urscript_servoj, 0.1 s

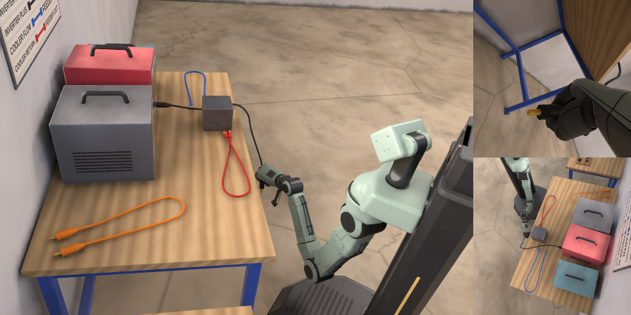R joints 35 9 124 3 -67 -36, 569 -336 501, 26 -56 -79, 93 -7 36, 0, tips 23 60 144, 30 69 150, 9 56 144, -13 52 67. Torso joints 124. Base. Camera 38 995 1725, 36 -70 -61, -85 -52 8
servoj([0.6108, 0.1577, 2.1633, 0.0491, -1.1769, -0.6215])
rq_move(255)
set_thumb([0.023, 0.060, 0.144])
set_index([0.030, 0.069, 0.150])
set_middle([0.009, 0.056, 0.144])
set_ring([-0.013, 0.052, 0.067])
set_torso([0.124])
set_base([0.000, 0.000, 0.0000])

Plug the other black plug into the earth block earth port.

servoj([0.6120, 0.1539, 2.1631, 0.0499, -1.1744, -0.6206])
set_thumb([0.024, 0.085, 0.129])
set_index([0.027, 0.049, 0.142])
set_middle([0.007, 0.049, 0.140])
set_torso([0.122])
